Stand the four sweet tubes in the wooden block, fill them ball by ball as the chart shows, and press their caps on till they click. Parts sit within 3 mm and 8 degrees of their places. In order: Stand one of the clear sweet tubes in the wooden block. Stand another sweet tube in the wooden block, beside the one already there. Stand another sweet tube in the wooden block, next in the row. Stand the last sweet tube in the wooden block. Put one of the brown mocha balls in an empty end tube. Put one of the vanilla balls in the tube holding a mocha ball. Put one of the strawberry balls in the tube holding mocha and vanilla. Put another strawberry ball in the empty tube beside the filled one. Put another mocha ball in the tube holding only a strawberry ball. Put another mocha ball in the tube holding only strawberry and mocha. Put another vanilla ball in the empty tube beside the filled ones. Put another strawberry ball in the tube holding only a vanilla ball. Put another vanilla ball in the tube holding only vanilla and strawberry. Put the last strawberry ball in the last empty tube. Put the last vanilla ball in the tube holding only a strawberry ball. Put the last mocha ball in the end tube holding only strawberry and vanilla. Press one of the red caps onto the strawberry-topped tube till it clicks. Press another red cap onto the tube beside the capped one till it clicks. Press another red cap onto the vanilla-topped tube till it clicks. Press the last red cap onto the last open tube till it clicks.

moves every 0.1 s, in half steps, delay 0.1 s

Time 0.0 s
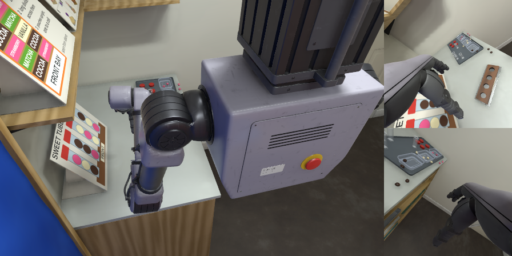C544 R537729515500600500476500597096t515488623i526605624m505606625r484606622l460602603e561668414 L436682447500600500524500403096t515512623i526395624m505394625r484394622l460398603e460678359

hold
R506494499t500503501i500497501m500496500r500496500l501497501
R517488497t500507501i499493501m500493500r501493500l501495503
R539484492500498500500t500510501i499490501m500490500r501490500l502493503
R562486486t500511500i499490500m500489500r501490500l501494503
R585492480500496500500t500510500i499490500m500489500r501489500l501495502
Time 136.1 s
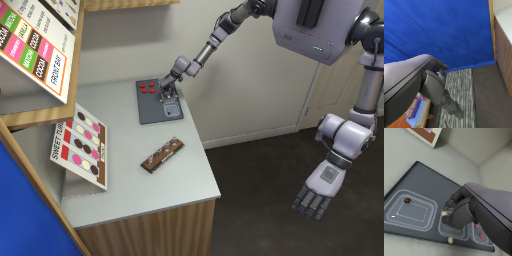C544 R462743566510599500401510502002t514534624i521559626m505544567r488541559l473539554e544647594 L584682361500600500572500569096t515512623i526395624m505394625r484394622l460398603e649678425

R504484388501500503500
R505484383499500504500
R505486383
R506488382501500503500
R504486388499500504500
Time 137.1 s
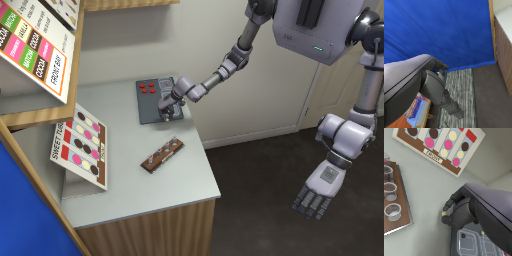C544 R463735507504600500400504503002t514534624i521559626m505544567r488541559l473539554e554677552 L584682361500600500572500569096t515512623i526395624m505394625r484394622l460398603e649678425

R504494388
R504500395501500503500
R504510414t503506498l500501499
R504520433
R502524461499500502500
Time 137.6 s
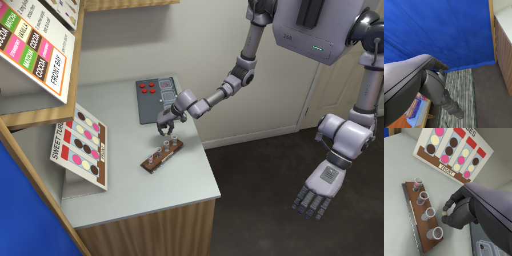C544 R464734479501600500400501503002t514534624i521559626m505544567r488541559l473539554e556680524 L584682360500600500572500569096t515512623i526395624m505394625r484394622l460398603e649678425

R502520482
R502514497
R500508500
hold
hold
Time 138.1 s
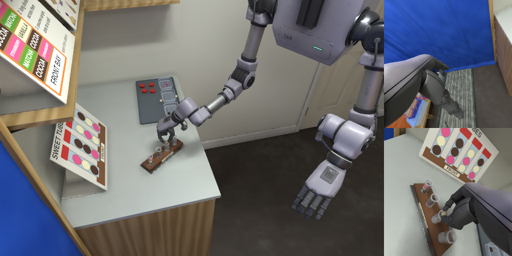C544 R465738474500600500400500503003t516534624i521559626m505544567r488541559l472540553e556680519 L584682361500600500572500569096t515512623i526395624m505394625r484394622l460398603e649678425

hold
Rt500503500i499496499
Rt500500501i500499500
Rt500499500i500501500
hold
Rt500499499i500501500
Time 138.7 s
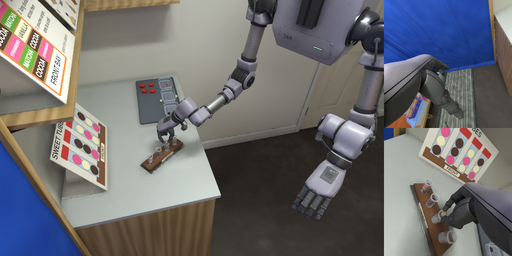C544 R465738474500600500400500503004t515532625i522559626m505544567r488541559l472540553e556680519 L584682361500600500572500569096t515512623i526395624m505394625r484394622l460398603e649678425

Ri500502500
Rt500495500i500505500
Rm500499504r500499503l500499503
Rt500497500m500499505r500499505l500499504
Ri500501499m500500505r500499506l500499504
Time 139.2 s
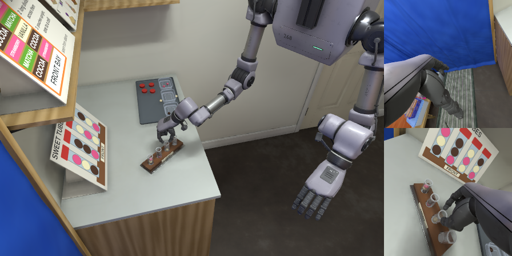C544 R465738474500600500400500503010t515528624i522564626m505544567r488541559l473539554e556680519 L584682361500600500572500569096t515512623i526395624m505394625r484394622l460398603e649678425

Rm500500504l500499503
Rl500499502
Rr500500501
R500498500l500500501
R499494504
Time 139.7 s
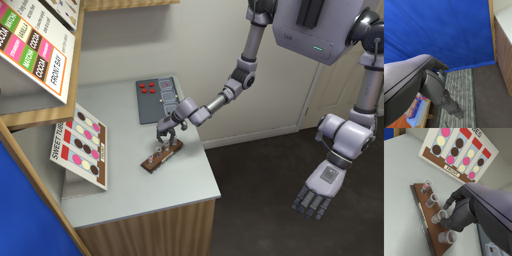C544 R465738474500600500400500503011t515528624i522565625m505543574r489540565l473538559e556680519 L584682361500600500572500569096t515512623i526395624m505394625r484394622l460398603e649678425

R498488513
R497488534500504500500
R496490560500510500500
R495494583500516500500
R494500597500520500500
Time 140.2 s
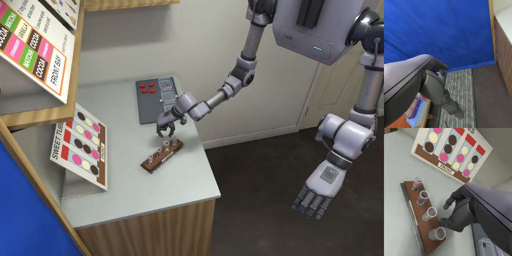C544 R464736483500600500400500508011t515528624i522565625m505543574r489540566l473538559e556680525 L584682361500600500572500569096t515512623i526395624m505394625r484394622l460398603e649678425

R493504605500524500500
R492506610501524498500
R492506610501526498500
R494506611500528500500
R493506608500528500500
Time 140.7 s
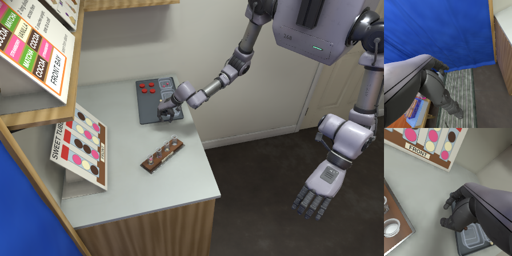C544 R462737511500600500404501529011t515528624i522565625m505543574r489540566l473538559e554679547 L584682361500600500572500569096t515512623i526395624m505394625r484394622l460398603e649678425

R493508608502528501500
R493506608502528501500
R494508611501530498500
R492506610501530498500
R492506610502530501500
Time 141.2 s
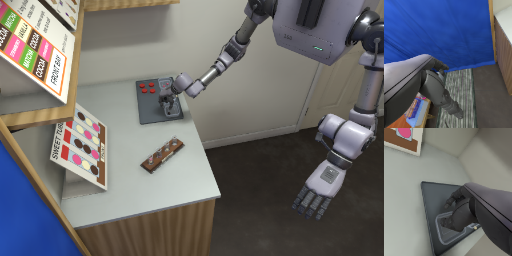C544 R461739540501600500415501553011t515528624i522565625m505543574r489540566l473538559e551671567 L584682361500600500572500569096t515512623i526395624m505394625r484394622l460398603e649678425

R493506608502530501500
R493506608500530500500
R492506610500530500500
R493506608501528498500
R493508608501528498500
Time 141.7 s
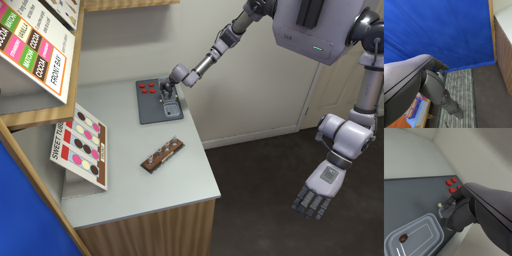C544 R459741568500600500433500574011t515528624i522565625m505543574r489540566l473538559e545660582 L584682361500600500572500569096t515512623i526395624m505394625r484394622l460398603e649678425

R492506610502528501500
R495506609502526501500
R494506611500524500500
R493508605500522500500
R493510601500522500500
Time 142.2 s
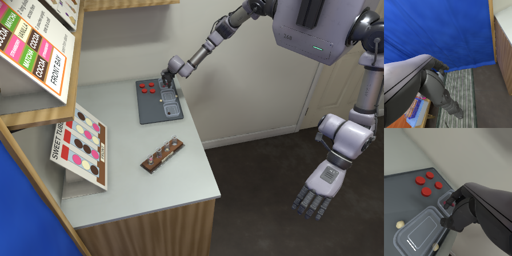C544 R458742598500600499452501588011t515528624i522565625m505543574r489540566l473538559e539651589 L584682361500600500572500569096t515512623i526395624m505394625r484394622l460398603e649678425

R496512586502518501500
R494514570503514499500
R497516548501508498500
R498514528500504500500
R501510513
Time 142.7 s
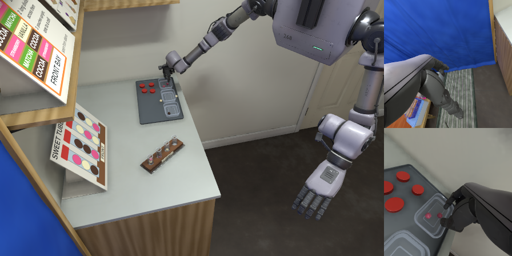C544 R457746616501600499464501593011t515528624i522565625m505543574r489540566l473538559e535652586 L584682361500600500572500569096t515512623i526395624m505394625r484394622l460398603e649678425

R501508503
hold
R500502500
hold
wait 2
R498508499
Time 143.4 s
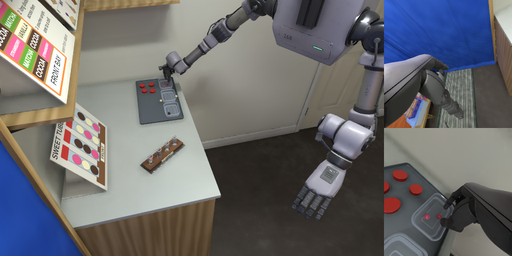C544 R457747617500600500464500593011t515528624i522565625m505543574r489540566l473538559e534653584 L584682361500600500572500569096t515512623i526395624m505394625r484394622l460398603e649678425

R497516498
R497524498
R498530499
R500526500
R500518500502500501500
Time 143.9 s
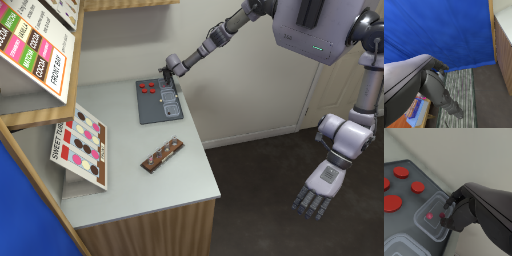C544 R456752617500600500464501593011t515528624i522565625m505543574r489540566l473538559e532657577 L584682361500600500572500569096t515512623i526395624m505394625r484394622l460398603e649678425

hold
hold
hold
R500500500t500501500
Rt500505500i500496500
